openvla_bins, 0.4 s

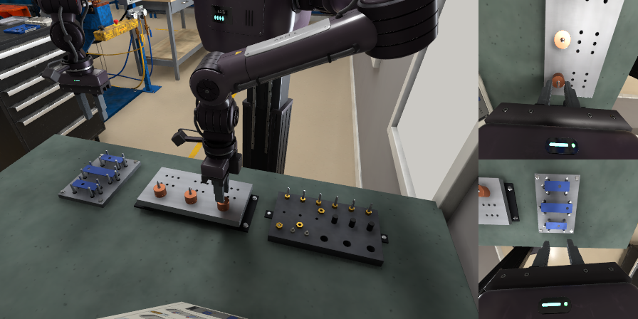R -388 -121 789, 0 79 62, -99 -10 13, 34. L -40 78 686, 0 79 61, 27 -59 76, 24. Base. Camera 571, 0 -79 -61

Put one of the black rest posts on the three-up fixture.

128 128 128 128 128 128 79 132 116 118 128 128 128 55 128 128 128
